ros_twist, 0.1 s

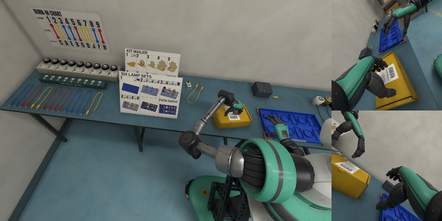R 409 -103 929, 72 15 -68, 67 14 73, 89, tips 15 -5 124, 21 99 125, 4 99 126, -12 99 122, -28 96 106. L 460 116 940, 3 -5 -100, -30 95 -6, 72, tips 15 -4 124, 21 -91 126, 4 -91 125, -12 -90 122, -28 -93 108. Base. Camera -142 527 1746, 58 2 -82, 10 -99 5

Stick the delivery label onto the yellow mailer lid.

right_twist: {linear: {x: 0.035, y: -0.086, z: 0.057}, angular: {x: 0.05, y: 0.12, z: -0.04}}
right_gripper: {position: 0.096}
right_thumb: {thumb_x: 0.000, thumb_y: 0.000, thumb_z: 0.000}
right_index: {index_x: 0.000, index_y: 0.000, index_z: 0.000}
right_middle: {middle_x: 0.000, middle_y: 0.000, middle_z: 0.000}
right_ring: {ring_x: 0.000, ring_y: 0.000, ring_z: 0.000}
right_little: {little_x: 0.001, little_y: 0.024, little_z: -0.016}
left_twist: {linear: {x: -0.019, y: 0.116, z: 0.085}, angular: {x: -0.15, y: -0.05, z: 0.25}}
left_gripper: {position: 0.096}
left_thumb: {thumb_x: 0.001, thumb_y: 0.039, thumb_z: -0.008}
left_index: {index_x: 0.000, index_y: -0.027, index_z: -0.009}
left_middle: {middle_x: 0.000, middle_y: -0.036, middle_z: 0.001}
left_ring: {ring_x: 0.000, ring_y: -0.041, ring_z: -0.001}
left_little: {little_x: 0.009, little_y: -0.004, little_z: -0.005}
cmd_vel: {linear: {x: 0.000, y: 0.000}, angular: {z: 0.00}}
